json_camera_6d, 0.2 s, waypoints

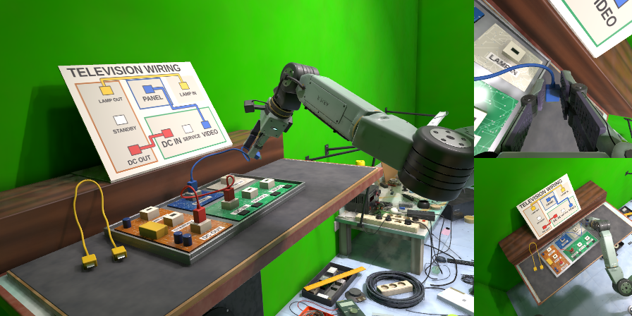R 44 -27 983, -41 62 67, 5 -72 70, 21. Base. Camera 308, -8 -97 -22
{"arm": {"position": [0.044, -0.027, 0.983], "rotation": [-0.913, -0.318, -0.257, 0.053, -0.716, 0.696], "gripper": 0.021}, "base": [0.000, 0.000, 0.000]}

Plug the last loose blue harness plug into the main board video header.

{"arm": {"position": [0.055, -0.020, 0.953], "rotation": [-0.810, -0.554, -0.194, 0.296, -0.671, 0.680], "gripper": 0.000}, "base": [0.000, 0.000, 0.000]}
